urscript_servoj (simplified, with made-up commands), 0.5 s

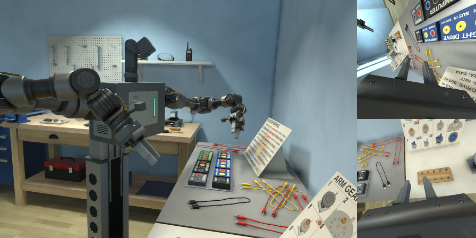R joints 138 80 -121 137 -58 -7 -57, 472 -365 279, 64 30 -71, 42 -91 0, 32. L joints 27 76 -13 104 -69 38 110, 451 395 213, 22 -82 -53, 29 58 -76, 32. Torso joints 730. Base. Camera 896 -925 513, -52 84 -16, 85 53 3
right: servoj([2.4135, 1.3999, -2.1107, 2.3980, -1.0088, -0.1188, -0.9997])
right: rq_move(180)
left: servoj([0.4712, 1.3336, -0.2328, 1.8086, -1.2077, 0.6561, 1.9127])
left: rq_move(181)
set_torso([0.730])
set_base([0.000, 0.000, 0.0000])

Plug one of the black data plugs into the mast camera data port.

right: servoj([2.4142, 1.4009, -2.1104, 2.3985, -1.0094, -0.1179, -0.9999])
left: servoj([0.7147, 0.9269, -0.4696, 1.7752, -1.2121, 0.5700, 1.6674])
set_base([0.000, 0.000, 0.0002])
